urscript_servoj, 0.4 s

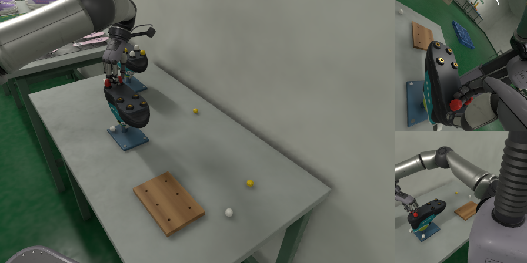R joints 110 33 52 71 131 106 24, 475 -197 183, 0 1 -100, -100 -8 0, 23, tips 12 21 104, 20 58 106, 5 54 104, -8 34 55. Torso joints 778. Base. Camera -194 -743 619, 73 31 -61, 40 -92 2
servoj([1.9203, 0.5676, 0.9119, 1.2395, 2.2846, 1.8447, 0.4111])
rq_move(183)
set_thumb([0.012, 0.021, 0.104])
set_index([0.020, 0.058, 0.106])
set_middle([0.005, 0.054, 0.104])
set_ring([-0.008, 0.034, 0.055])
set_torso([0.778])
set_base([0.000, 0.000, 0.0000])

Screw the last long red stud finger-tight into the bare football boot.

servoj([2.1092, 0.5050, 0.7671, 1.6142, 1.8814, 1.7026, -0.2886])
rq_move(175)
set_middle([0.005, 0.059, 0.105])
set_ring([-0.008, 0.034, 0.056])
set_base([0.000, 0.000, 0.0001])
